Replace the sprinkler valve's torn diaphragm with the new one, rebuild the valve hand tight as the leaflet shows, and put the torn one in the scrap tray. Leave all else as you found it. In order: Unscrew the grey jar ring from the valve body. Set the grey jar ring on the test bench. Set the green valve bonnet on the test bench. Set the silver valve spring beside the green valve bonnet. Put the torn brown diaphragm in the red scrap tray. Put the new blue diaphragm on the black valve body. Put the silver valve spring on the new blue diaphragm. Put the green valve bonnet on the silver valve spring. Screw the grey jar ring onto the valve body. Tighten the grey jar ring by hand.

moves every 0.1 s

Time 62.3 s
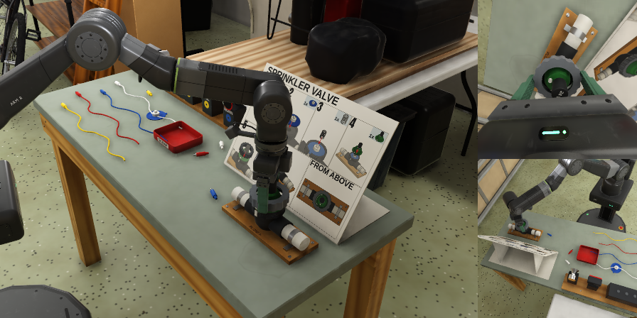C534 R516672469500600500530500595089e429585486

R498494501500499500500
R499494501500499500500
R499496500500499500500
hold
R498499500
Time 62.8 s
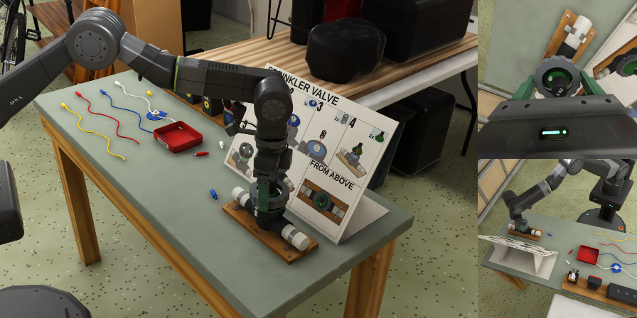C534 R516671469500600500528500596089e429585486

hold
R499498501
R499495501
R499491500
R499485500
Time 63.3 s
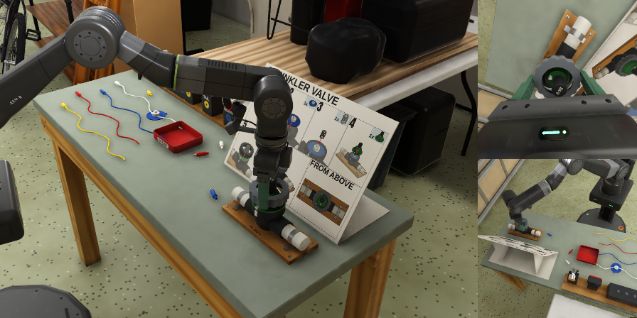C534 R516670469500600500528500596089e428584486

R499482500
R499478501
R498475501
R496470500500501500500
R492469501500504500500
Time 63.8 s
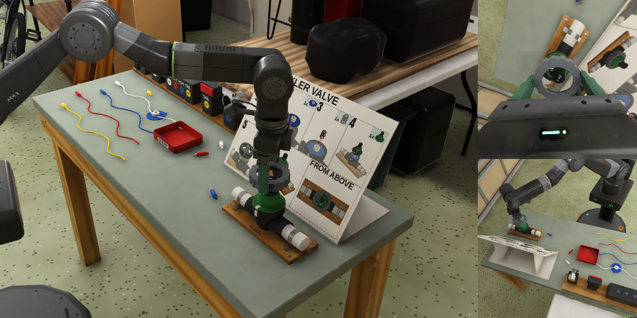C534 R516659469500600500529500596089e426580486

R484476503500510500500
R477486505500516500500
R475494505500518500500
R475499506500519500500
R474501506500519500500
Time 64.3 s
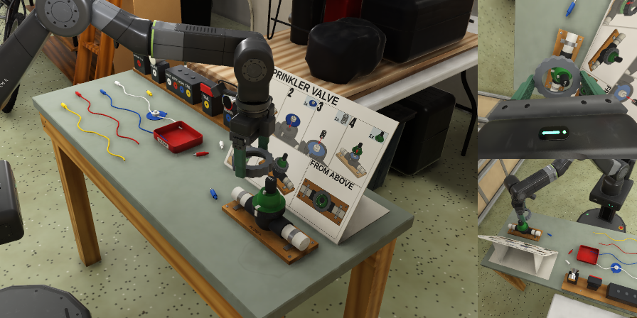C534 R506651471500600501551499586089e417568487

R473501506500519501500
R473500506500519501500
R473500506500519500500
R473500506499519500500
R472500506500519500500
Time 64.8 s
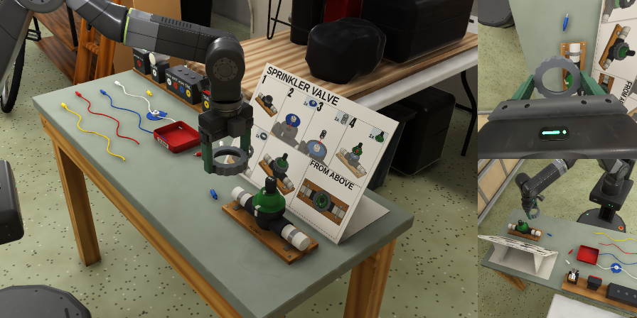C534 R491652474500600500580500560089e407557488

R473501506500519500500
R474500506500519500500
R474502506500519501500
R474505506500519501500
R474510506500519500500
